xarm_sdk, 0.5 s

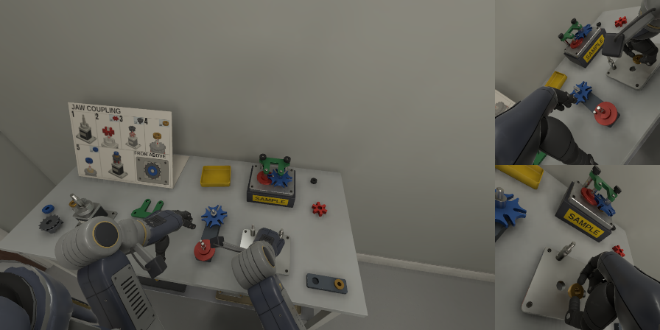R 370 13 44, -2 0 -100, 97 -23 -2, 11, tips 17 28 107, 18 64 108, 7 45 64, -10 43 57, -21 41 52. L 320 234 145, 0 0 -100, -94 34 0, 96, tips 15 12 123, 21 -106 124, 4 -106 125, -13 -107 122, -28 -104 102. Base. Camera 111 14 685, 69 11 -72, 16 -99 0
right.set_servo_cartesian([369.8, 13.0, 44.3, -179.0, 0.4, 76.6])
right.set_gripper_position(102)
right.move_thumb(17.5, 27.7, 107.1)
right.move_index(17.6, 63.6, 108.1)
right.move_middle(6.5, 44.9, 64.3)
right.move_ring(-9.9, 42.6, 57.4)
right.move_little(-21.4, 41.1, 52.0)
left.set_servo_cartesian([319.9, 233.9, 145.2, -180.0, 0.0, -109.7])
left.set_gripper_position(850)
left.move_thumb(15.1, 12.0, 123.1)
left.move_index(21.1, -105.7, 124.2)
left.move_middle(4.0, -106.2, 125.3)
left.move_ring(-12.5, -106.9, 121.5)
left.move_little(-28.1, -104.4, 102.2)
base.move(0.0, 0.0, 0.0)

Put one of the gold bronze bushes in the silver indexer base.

right.set_servo_cartesian([382.2, 28.1, 28.8, -179.9, 0.1, 75.1])
right.set_gripper_position(3)
right.move_thumb(18.5, 36.3, 103.8)
right.move_index(19.6, 53.8, 104.2)
right.move_middle(6.6, 45.0, 63.3)
right.move_ring(-9.9, 43.1, 55.9)
right.move_little(-21.4, 42.1, 51.0)
left.set_servo_cartesian([320.6, 233.8, 145.0, -180.0, -0.1, -109.7])
